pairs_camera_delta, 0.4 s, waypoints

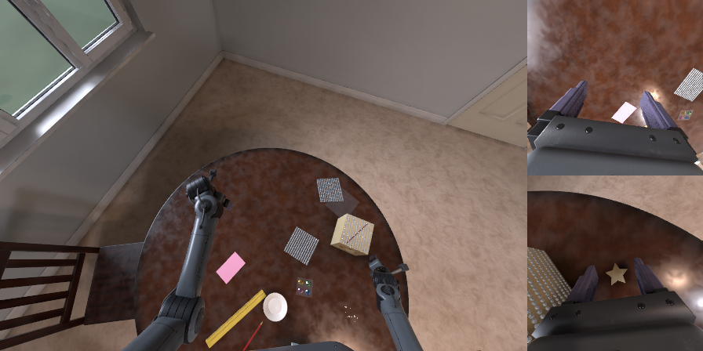R 554 423 935, 43 6 90, 58 74 -33, 66. L -194 119 837, 8 37 93, 95 26 -18, 94. Base. Camera 1065, 0 -41 -91

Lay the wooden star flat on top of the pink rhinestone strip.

R: position x=+6 y=+4 z=+20 rotation rx=+0.0 ry=+0.1 rz=+0.4 | L: position x=+0 y=+0 z=+0 | base forward=+0 left=+0 turn_left=+0.0
